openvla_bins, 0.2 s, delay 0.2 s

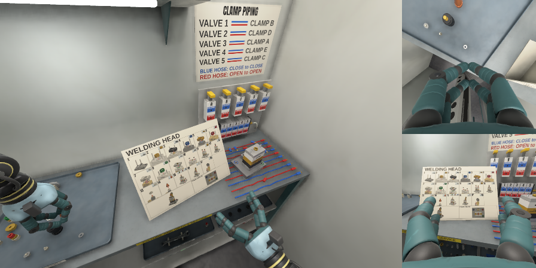R 113 234 448, -51 -59 63, 86 -32 40, 112, tips 19 -66 131, 19 66 131, -19 66 131, -19 -66 131. L -414 239 407, 0 78 63, 64 -48 60, 0, tips 19 6 132, 19 -8 132, -19 -7 132, -19 7 132. Base. Camera 1473, 0 -78 -62

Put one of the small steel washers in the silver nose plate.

128 128 128 128 128 128 255 128 128 128 128 128 128 128 128 128 128 128 128 128 128 128 128 128 128 169 128 159 128 128 101 128 128 96 128 128 160 128 128 128 128
